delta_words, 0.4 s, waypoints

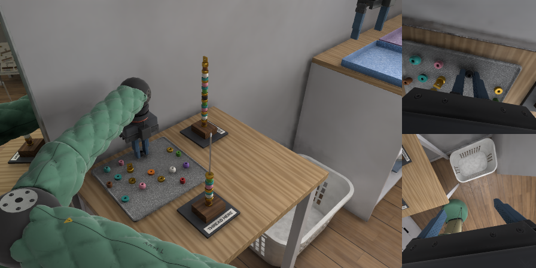R 481 349 972, 0 100 0, 80 0 60, 110. L -179 687 826, 0 100 -1, 77 1 64, 19. Base. Camera 712, 1 60 80, 100 -1 0

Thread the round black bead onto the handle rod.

R right 0 L right 8 up 55 near 8 tipaway 0 close 3 B500500500
